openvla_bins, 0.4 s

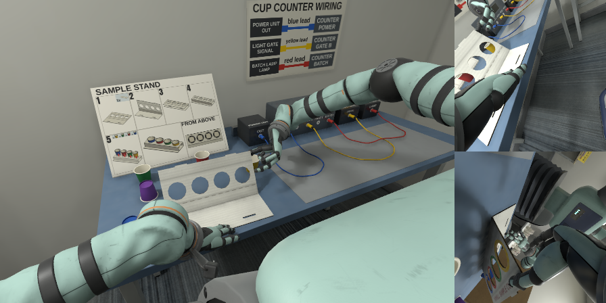R 71 29 623, -89 45 -9, 33 50 -80, 41, tips 13 3 105, 12 76 105, 5 37 62. L -26 238 473, 12 91 40, -41 42 -81, 25, tips 47 -87 62, 22 -120 81, 4 -130 84. Base. Camera 444, -4 -86 -51

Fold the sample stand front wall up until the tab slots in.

128 128 128 128 128 128 129 128 128 128 128 128 128 128 128 128 128 130 129 128 128 128 77 128 128 128 128 128 128 127 128 129 128 128 128
